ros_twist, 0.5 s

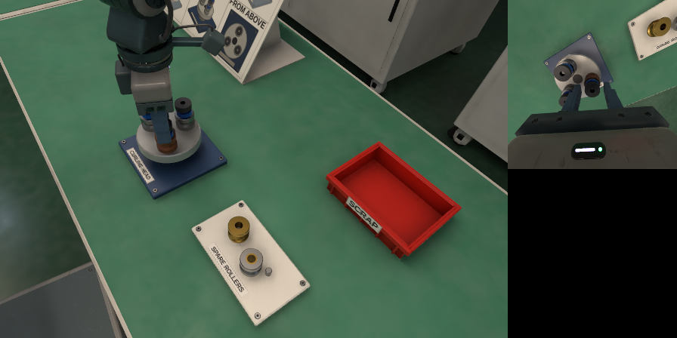R 486 0 115, 0 -1 -100, -29 -96 1, 42. Base. Camera 398 -411 528, 33 51 -79, 87 -48 5

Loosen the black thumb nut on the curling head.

twist: {linear: {x: 0.000, y: -0.001, z: -0.001}, angular: {x: 0.01, y: 0.00, z: -1.17}}
gripper: {position: 0.042}
cmd_vel: {linear: {x: 0.000, y: 0.000}, angular: {z: 0.000}}
